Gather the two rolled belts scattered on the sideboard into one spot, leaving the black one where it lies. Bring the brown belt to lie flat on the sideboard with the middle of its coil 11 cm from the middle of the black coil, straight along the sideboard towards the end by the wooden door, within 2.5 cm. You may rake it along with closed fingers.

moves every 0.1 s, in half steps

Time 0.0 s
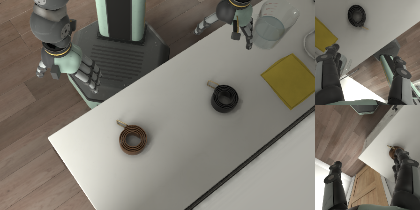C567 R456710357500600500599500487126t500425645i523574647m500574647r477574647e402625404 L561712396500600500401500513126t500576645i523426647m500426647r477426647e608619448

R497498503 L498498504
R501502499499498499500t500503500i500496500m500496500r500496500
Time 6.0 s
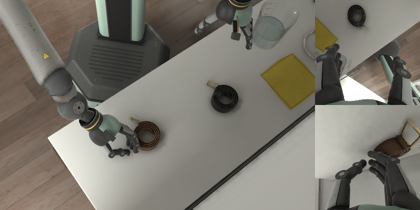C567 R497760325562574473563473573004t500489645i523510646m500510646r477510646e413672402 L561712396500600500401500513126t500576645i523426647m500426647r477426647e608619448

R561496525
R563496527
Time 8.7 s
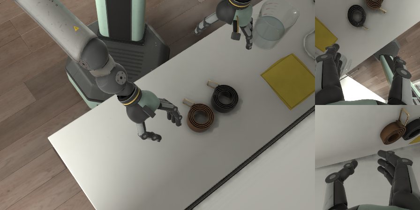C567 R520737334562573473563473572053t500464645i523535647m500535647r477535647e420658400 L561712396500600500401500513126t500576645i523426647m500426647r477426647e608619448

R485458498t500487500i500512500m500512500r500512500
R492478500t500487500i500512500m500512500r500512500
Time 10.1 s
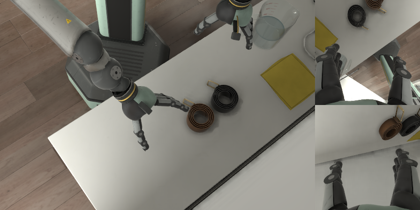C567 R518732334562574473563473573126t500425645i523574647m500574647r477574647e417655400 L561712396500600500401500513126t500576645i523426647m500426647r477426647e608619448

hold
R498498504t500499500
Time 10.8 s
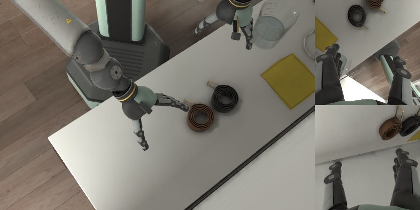C567 R518732334562574473563473573126t500424645i523574647m500574647r477574647e417655400 L561712396500600500401500513126t500576645i523426647m500426647r477426647e608619448

done
